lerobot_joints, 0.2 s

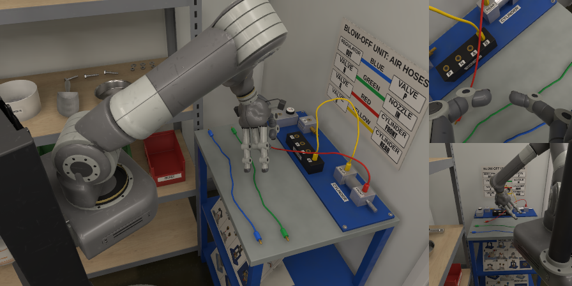R joints 40 51 59 118 108 -71 71, 605 -34 122, 30 -35 -89, -90 -41 -14, 26, tips 0 -26 158, 30 125 157, 0 23 160, -30 124 157. Torso joints 856. Base. Camera -124 -590 870, 51 58 -64, 75 -66 1
{"j1.pos": 39.8, "j2.pos": 50.6, "j3.pos": 58.5, "j4.pos": 118.4, "j5.pos": 108.4, "j6.pos": -71.3, "j7.pos": 71.2, "grip.pos": 17, "thumb_x.pos": 0.0, "thumb_y.pos": -25.7, "thumb_z.pos": 158.2, "index_x.pos": 30.3, "index_y.pos": 124.7, "index_z.pos": 156.8, "middle_x.pos": 0.0, "middle_y.pos": 23.5, "middle_z.pos": 160.5, "ring_x.pos": -30.3, "ring_y.pos": 124.4, "ring_z.pos": 157.3, "t1.pos": 855.6, "forward.pos": 0.0, "left.pos": 0.0, "turn_left.pos": 0.0}

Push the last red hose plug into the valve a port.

{"j1.pos": 34.0, "j2.pos": 55.7, "j3.pos": 60.1, "j4.pos": 106.5, "j5.pos": 123.9, "j6.pos": -74.5, "j7.pos": 67.9, "grip.pos": 17, "thumb_x.pos": 0.0, "thumb_y.pos": -25.6, "thumb_z.pos": 158.2, "index_x.pos": 30.3, "index_y.pos": 124.7, "index_z.pos": 156.7, "middle_x.pos": 0.0, "middle_y.pos": 23.5, "middle_z.pos": 160.4, "ring_x.pos": -30.3, "ring_y.pos": 124.4, "ring_z.pos": 157.4, "t1.pos": 854.0, "forward.pos": 0.0, "left.pos": 0.0, "turn_left.pos": 0.0}
